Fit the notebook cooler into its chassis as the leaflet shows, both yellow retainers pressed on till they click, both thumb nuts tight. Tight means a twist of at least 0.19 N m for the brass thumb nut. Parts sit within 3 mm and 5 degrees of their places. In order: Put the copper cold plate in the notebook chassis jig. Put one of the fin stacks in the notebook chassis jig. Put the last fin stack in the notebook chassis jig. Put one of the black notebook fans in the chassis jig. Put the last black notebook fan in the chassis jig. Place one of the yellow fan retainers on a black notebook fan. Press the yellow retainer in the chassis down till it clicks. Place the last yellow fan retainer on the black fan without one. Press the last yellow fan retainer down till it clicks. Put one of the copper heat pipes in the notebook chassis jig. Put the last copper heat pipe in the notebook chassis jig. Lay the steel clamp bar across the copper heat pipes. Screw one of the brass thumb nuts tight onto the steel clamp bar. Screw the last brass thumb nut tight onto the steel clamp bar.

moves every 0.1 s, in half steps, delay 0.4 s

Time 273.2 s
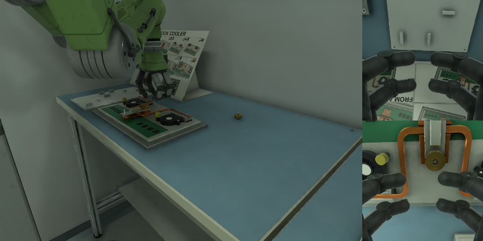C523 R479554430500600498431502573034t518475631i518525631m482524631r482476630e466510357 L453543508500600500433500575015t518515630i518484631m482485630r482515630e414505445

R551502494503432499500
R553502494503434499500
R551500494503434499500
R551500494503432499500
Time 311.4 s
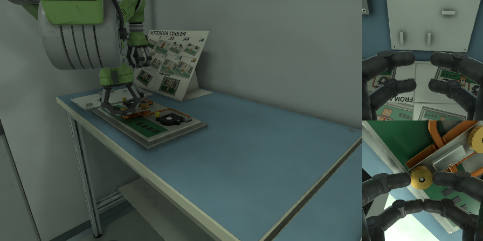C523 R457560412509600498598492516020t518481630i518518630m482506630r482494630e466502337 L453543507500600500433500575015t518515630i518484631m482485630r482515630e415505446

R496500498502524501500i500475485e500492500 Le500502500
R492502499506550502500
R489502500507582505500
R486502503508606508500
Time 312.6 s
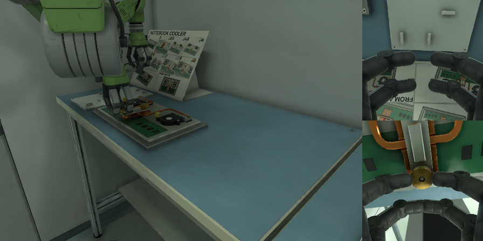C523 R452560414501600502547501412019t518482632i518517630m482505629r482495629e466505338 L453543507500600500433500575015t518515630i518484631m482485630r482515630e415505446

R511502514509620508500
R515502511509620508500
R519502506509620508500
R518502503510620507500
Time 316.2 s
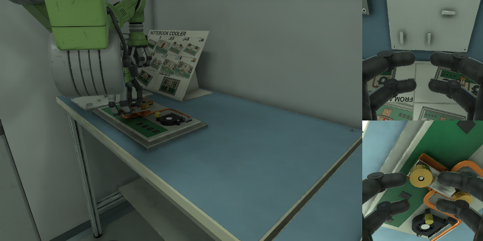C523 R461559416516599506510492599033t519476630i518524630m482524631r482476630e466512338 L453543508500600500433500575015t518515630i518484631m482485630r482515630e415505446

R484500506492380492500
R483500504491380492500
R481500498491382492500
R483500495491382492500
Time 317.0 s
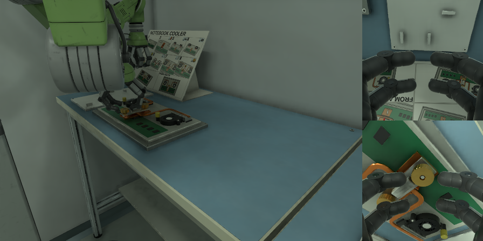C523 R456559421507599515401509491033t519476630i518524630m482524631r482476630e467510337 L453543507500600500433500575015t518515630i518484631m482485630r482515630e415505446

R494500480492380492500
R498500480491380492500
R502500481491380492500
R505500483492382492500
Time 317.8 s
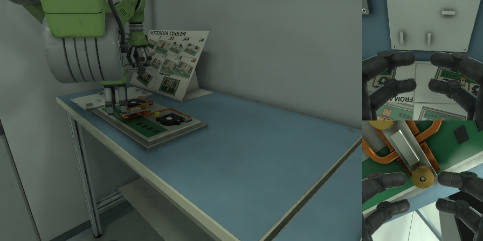C523 R452560415500600504530504405033t519476630i518524630m482524631r482476630e466506338 L453543507500600500433500575015t518515630i518484631m482485630r482515630e415505446

R512500497493406495500
R510500498495432496500t500502500i500497500m500497500r500503500
R505500498497462497500t500504500i500495500m500495500r500505500
Rt500504500m500495500
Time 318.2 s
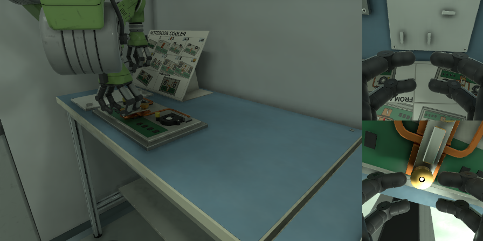C523 R455560412505600499593495463033t519476630i518524630m482524631r482476630e466503337 L453543508500600500433500575015t518515630i518484631m482485630r482515630e415505446

Rt500504500i500495500m500495500r500505500
Rt500503500i500495500m500495500r500505500
Rt500503500i500495500m500495500r500505500
Rt500498500i500501500m500495500r500505500
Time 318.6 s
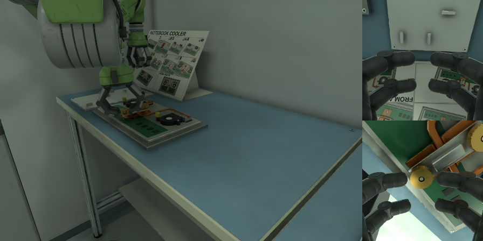C523 R457560412509600499598491515029t519477630i518522630m482521631r482478630e467501337 L453543507500600500433500575015t518515630i518484631m482485630r482515630e415505446

Ri500501500m500495500r500505500
Rm500495500r500505500
Rm500495500r500505500
Rm500495500r500505500
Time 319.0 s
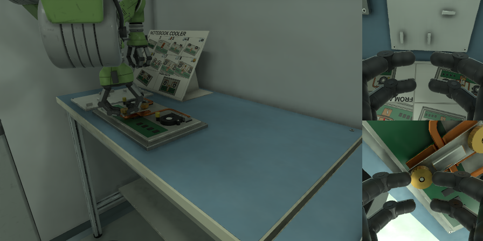C523 R457560412509600499598491516021t519481631i518518631m482516631r482484630e467501337 L453543507500600500433500575015t518515630i518484631m482485630r482515630e415505446

Rm500495500r500505500
Rm500495500r500505500
Rt500509497i500490495m500492494r500508495
Rt500515493i500481489m500484487r500515488
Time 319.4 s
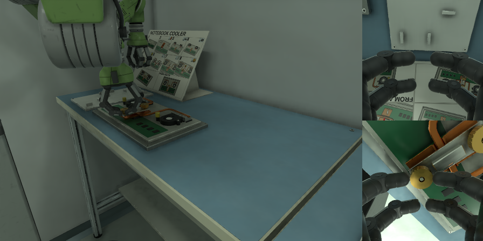C523 R457560412509600499598491516024t519479631i518519631m482511631r482489631e467501337 L453543507500600500433500575015t518515630i518484631m482485630r482515630e415505446

Rt500518491i500476485m500479482r500521483
Ri500478486r500520484
Rt499517491i500476486m500479485r500521485
Rt499517490
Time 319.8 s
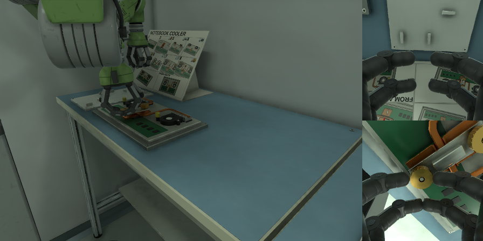C523 R457560412509600499598491516022t519480630i518518630m482506631r482494631e467501337 L453543507500600500433500575015t518515630i518484631m482485630r482515630e415505446

Ri500475485
hold
R499500497502512501500
R494502498503536503500
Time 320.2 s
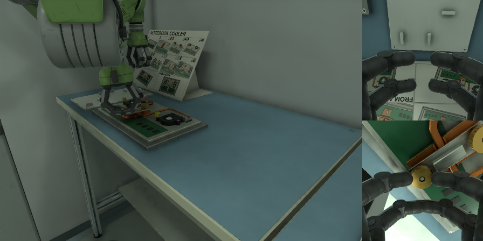C523 R457560412509600499598491516018t519483630i518517630m482505629r482495629e467501337 L453543507500600500433500574015t518515630i518484631m482485630r482515630e415505446

R490502498505568504500
R485502500507596505500
R483502504509612508500
R483502508509618510500
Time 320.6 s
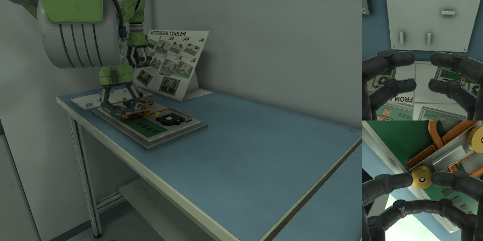C523 R457560412509600499599491512018t518483631i518517631m482505629r482495629e467501337 L453543508500600500433500574015t518515630i518484631m482485630r482515630e415505446

R486502511509620510500
R489502515509620508500
R493500517509620508500
R497500518509620508500i499476486m500479484
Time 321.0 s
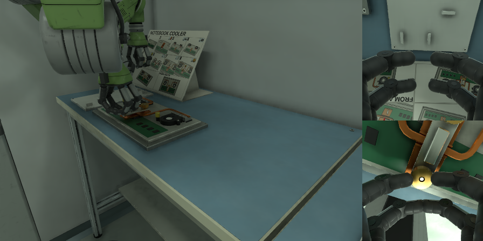C523 R454560413504600500587496450018t518482631i518517630m482505629r482495629e467504337 L453543507500600500433500575015t518515630i518484631m482485630r482515630e415505446

R501500518511620509500
R505500518511620509500
R510500517509618508500
R513500515509618508500
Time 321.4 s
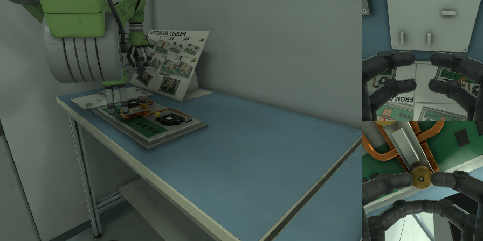C523 R452560416500600505516505401018t518482631i518517630m482505629r482495629e466507337 L453543507500600500433500575015t518515630i518484631m482485630r482515630e415505446

R515500511510620507500
R518500508510620507500
R520502504510620507500t501518488i499476486
R520502500510618507500
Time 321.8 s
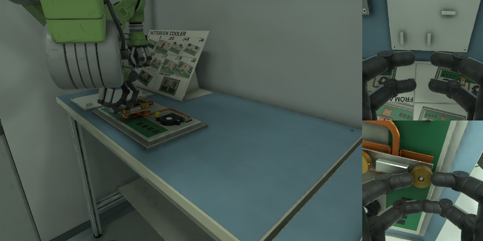C523 R453560419501599511434509426018t518483631i518517630m482505629r482495629e466509338 L453543507500600500433500575015t518515630i518484631m482485630r482515630e415505446

R518502495510620507500
R516502489510620507500
R513502486510620507500t499517489i499475485
R509504484510620507500
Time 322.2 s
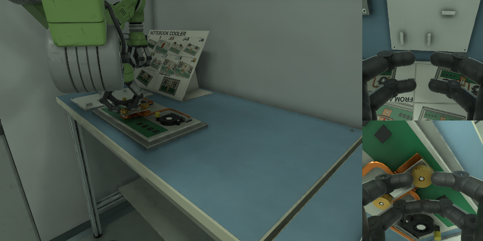C523 R456559421508599514400507505018t518483631i518517630m482505629r482495629e466510338 L453543507500600500433500574015t518515630i518484631m482485630r482515630e415505446

R505504483509620508500
R503504482509620508500i499475484
R500504485508608506500
R498504488507584503500i499474483
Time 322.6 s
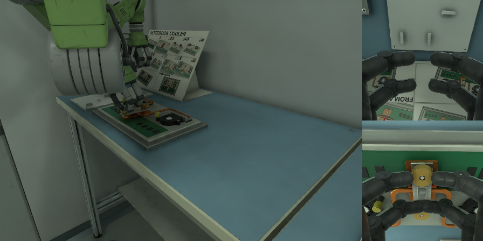C523 R460559419514598511440500580018t519483630i518517631m482505629r482495629e466511338 L453543507500600500433500575015t518515630i518484631m482485630r482515630e415505446

R499504493506554502500t500508496i499486493m500488493r500511493
R499504497502524501500t500500501i500499500m500499500r500501500
Rt500499500i500501500m500501500r500499500
Rt500498500i500502500m500501500r500499500
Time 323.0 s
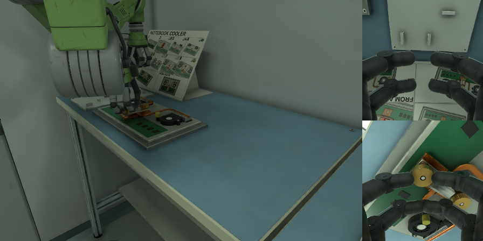C523 R461559415515599505521492598018t519484630i518518632m482505629r482495629e466512338 L453543507500600500433500575015t518515630i518484631m482485630r482515630e415505446

Rt500498499i500503500m500502499r500499499
Rt500497500i500503500m500502499r500498499
Rt500492501i500508500m500512500r500488500
Rt500489503i500511500m500516501r500484501
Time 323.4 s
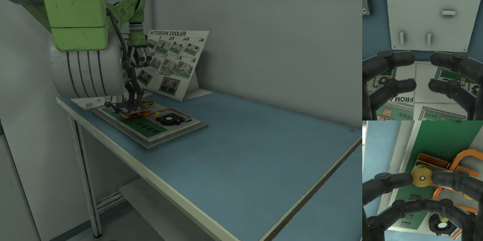C523 R460559414514599503543491590019t519483630i518518632m482506630r482493630e466512338 L453543507500600500433500575015t518515630i518484631m482485630r482515630e415505446

Rt500494502i500511499
Rt500501500i500509499
Rt500504499i500500499
Ri500495500
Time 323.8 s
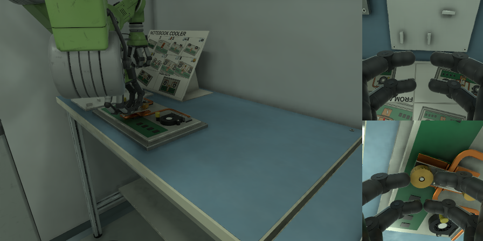C523 R460560415515599503543491590026t519479630i518521631m482510630r482490629e466513339 L453543508500600500433500575015t518515630i518484631m482485630r482515630e415505446

Ri500493500
Rt500501500
R500498500500490500500
R503496503499468497500
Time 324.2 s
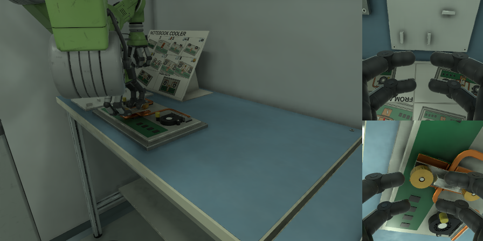C523 R460560415515599503543491590041t519474631i518531630m482523631r482477630e466513339 L453543508500600500433500575015t518515630i518484631m482485630r482515630e415505446

R503496508495438496500
R500498511492408492500
R499500513492392492500
R496498514492386492500
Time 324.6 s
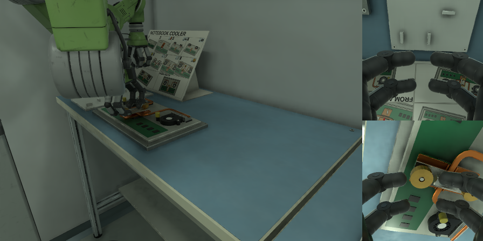C523 R460560415515599503541491591033t519476631i518525630m482524631r482476630e466513339 L453543508500600500433500575015t518515630i518484631m482485630r482515630e415505446

R492498514492386492500
R488500512491386492500
R485500509491386492500
R484500506492386492500
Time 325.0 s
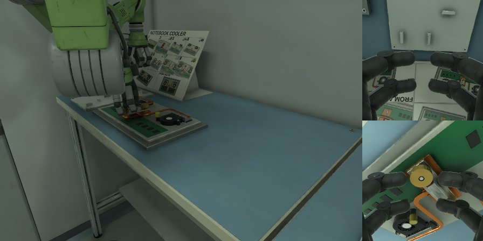C523 R461559418515598508481495598033t519476631i518525630m482524631r482476630e466512338 L453543508500600500433500575015t518515630i518484631m482485630r482515630e415505446

R486500503493398495500
R489502500493420495500
R492502499497450497500t500504500i500496500m500495500r500505500
R496500498499478497500
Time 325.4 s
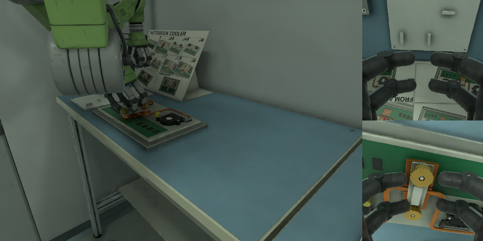C523 R459559421512598513414504551033t519476631i518525630m482524631r482476630e466511338 L453543507500600500433500575015t518515630i518484631m482485630r482515630e415505446

R499498497i500496500m500495500r500505500
Rt500503500i500496501m500495500r500505500
Rt500503500i500496500m500495500r500505500
Rt500503500i500495500m500495500r500505500
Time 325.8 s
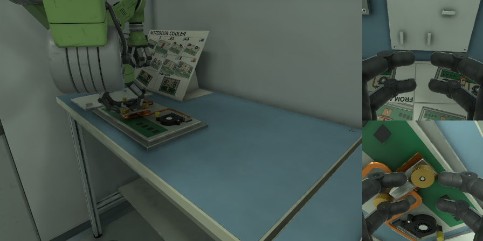C523 R456560421507599514400508496032t519476631i518524630m482524631r482476630e466511338 L453543507500600500433500575015t518515630i518484631m482485630r482515630e415505446

Rt500501500i500500499m500495500r500505500
Rt500498500i500501500m500495500r500505500
Rm500495500r500505500
Rm500495500r500505500
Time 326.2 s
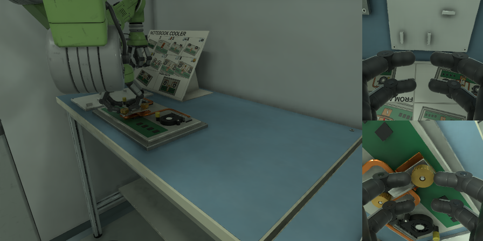C523 R456560421507599514401509491022t519481631i518519631m482517631r482483630e467510338 L453543508500600500433500575015t518515630i518484631m482485630r482515630e415505446

Rm500495500r500505500
Rm500495500r500505500
Rt500505498i500495498m500496497r500503498
Rt500512495i500485493m500488491r500512492
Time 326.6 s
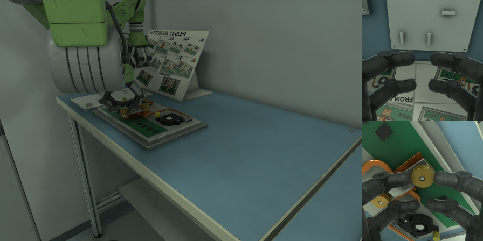C523 R456560421507599514401509491024t519480631i518520631m482511631r482489631e466510338 L453543507500600500433500575015t518515630i518484631m482485630r482515630e415505446

Rt500517491i500477487m500480484r500519485
Rt500517491i500476486m500479484r500521484
R501500498501510503500i500475485m500478484
R503500499503522503500
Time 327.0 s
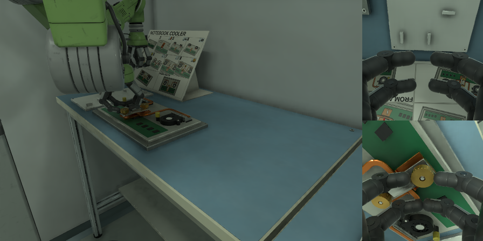C523 R456560421507599514401509491023t519480631i518519631m482507631r482493631e467510338 L453543508500600500433500575015t518515630i518484631m482485630r482515630e415505446

R505500498504540502500i500475484r500521485
R508500497504554502500
R508502497505560504500
R509502495507562505500
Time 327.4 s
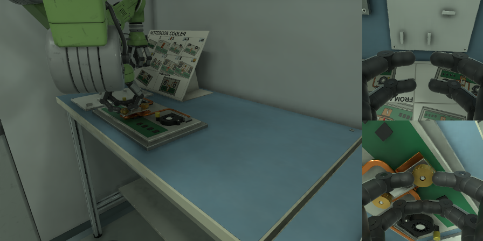C523 R456560421507599515401508494018t519484630i518518631m482505629r482495629e466510338 L453543507500600500433500575015t518515630i518484631m482485630r482515630e415505446

R507502494507562505500
R507502494505562504500
R505502493503554503500
R501502492503542503500
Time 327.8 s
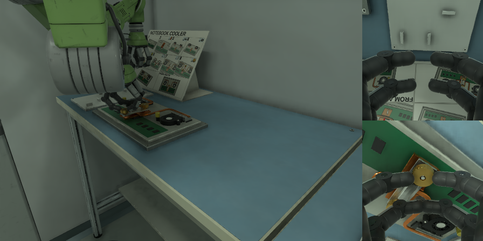C523 R458559421510598514404506527019t519484630i518518631m482505629r482495629e466511338 L453543507500600500433500574015t518515630i518484631m482485630r482515630e415505446

R498502495504524502500
R497504497502510501500
hold
hold
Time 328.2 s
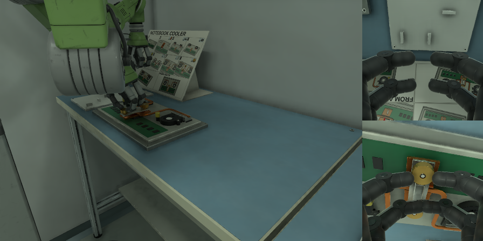C523 R460559420513598512423502564019t519484631i518518631m482505629r482495629e466511338 L454543507500600500433500575015t518515630i518484631m482485630r482515630e415505446

R499504497500510500500
R500504496502522501500
R501502494504536502500
R501504494504542502500
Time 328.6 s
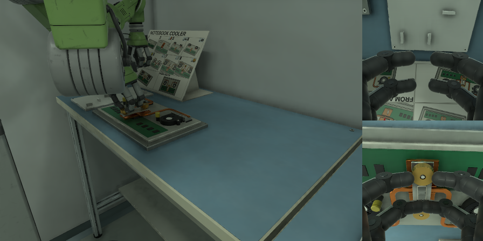C523 R460559420513598512430500572018t519484630i518518631m482505629r482495629e466511338 L453543507500600500433500575015t518515630i518484631m482485630r482515630e415505446

R499504493504538502500
R498504495503530503500
R497504497502518501500
hold
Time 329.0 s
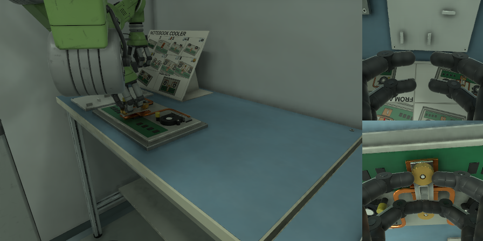C523 R461559419514598511441499581018t519484631i518518631m482505629r482495629e466512338 L453543507500600500433500575015t518515630i518484631m482485630r482515630e415505446

R494504498500504500500
hold
hold
Rt500513492i500481489m500484489r500516489
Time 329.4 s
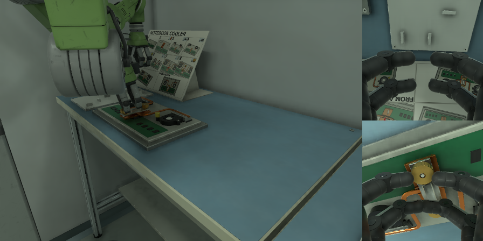C523 R461559419515598510458497591019t519483631i518518631m482505629r482495629e466512338 L454543507500600500433500575015t518515630i518484631m482485630r482515630e415505446

Rt500505498i500493497m500494497r500506497
Rt500499500i500500501m500500501r500500501
Rt500499500i500501500m500501500r500499500
Rt500498500i500503500m500502499r500499499
Rt500498500i500504500m500502499r500498499
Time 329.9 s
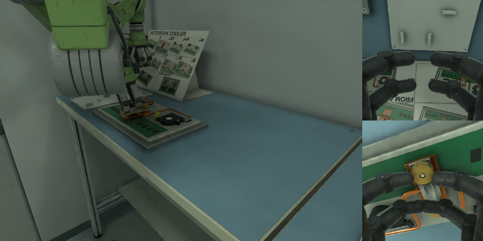C523 R461559419515598510458497591019t519483631i518518631m482505629r482495629e466512338 L454543507500600500433500575015t518515630i518484631m482485630r482515630e415505446

Rt500495500i500506500m500507499r500493499
Rt500490501i500510500m500516501r500484501
Ri500507500m500515501r500485501
Rt500498500i500503500m500511501
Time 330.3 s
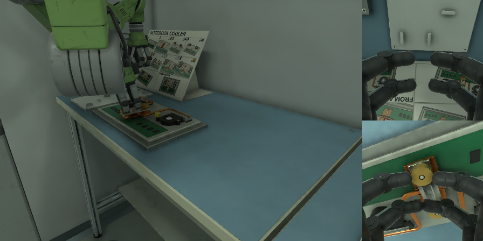C523 R461559419514598510459497591022t519481631i518519630m482507630r482493630e466512338 L453543507500600500433500574015t518515630i518484631m482485630r482515630e414505446

Rt500503499i500498500
Ri500497500r500498500
Rm500501500
hold
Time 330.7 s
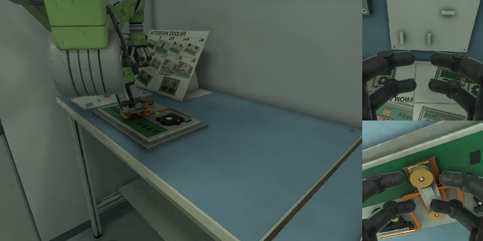C523 R461560419515598510459497591039t519472632i518527631m482519630r482481630e466512338 L453543508500600500433500574015t518515630i518484631m482485630r482515630e415505446

hold
R501494498
R499484497t500497500i500503500m500503500r500497500
R501472494t500492501i500508502m500509502r500491502
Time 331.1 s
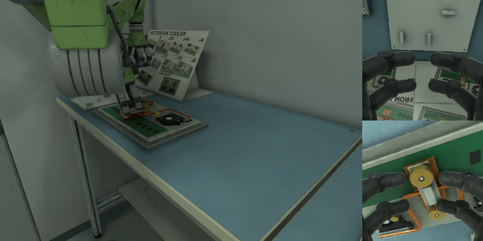C523 R461560419515598510460497591034t519475631i518525631m482524630r482476631e466512338 L453543508500600500433500575015t518515630i518484631m482485630r482515630e415505446

R500460489498500504500t500489506i500513509m500514509r500486509
R500448480495500507500t500486513i500513514m500514514r500486514
R502440470493500510500t500485514i500517513m500517513r500483513
R503438462493502512500t500484509i500515507m500515507r500485507
R502438460490502513500i500511503m500511503r500489503
